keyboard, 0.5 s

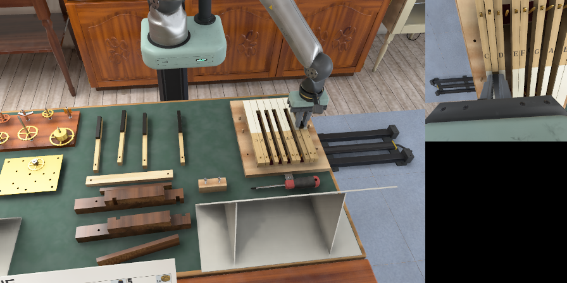R 305 831 787, 0 100 0, -99 0 -12, 11. Base. Camera 891, 2 76 65, 100 -2 0

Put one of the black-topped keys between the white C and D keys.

> f4 z14
